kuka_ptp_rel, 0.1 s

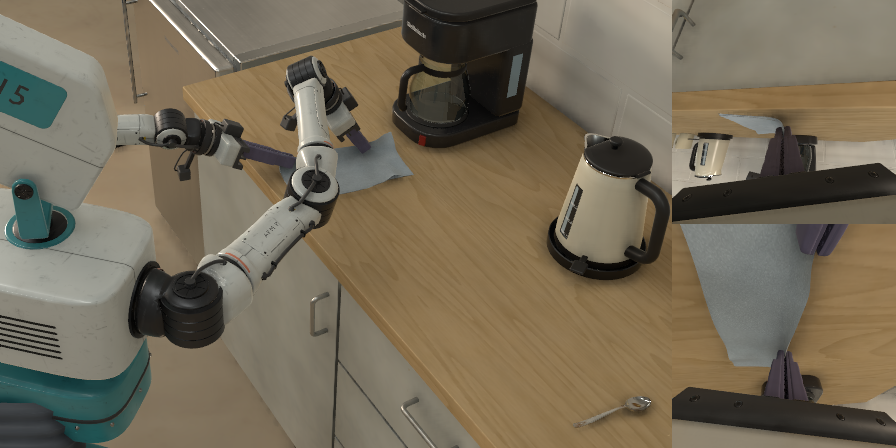R joints 91 22 -75 44 -130 84 -106, 739 -346 909, 43 -35 -83, 78 61 15, 2. L joints 91 2 -98 65 -97 22 -156, 641 -212 909, 48 -75 -46, 78 61 -18, 3. Torso joints 236. Camera -942 -681 2126, 75 17 -64, 25 -97 3

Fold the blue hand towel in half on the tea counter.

R: PTP_REL {A1 -0.07, A2 -0.08, A3 -0.03, A4 -0.10, A5 -0.02, A6 -0.11, A7 0.05}
R: GRIP(2.4)
L: GRIP(3.1)
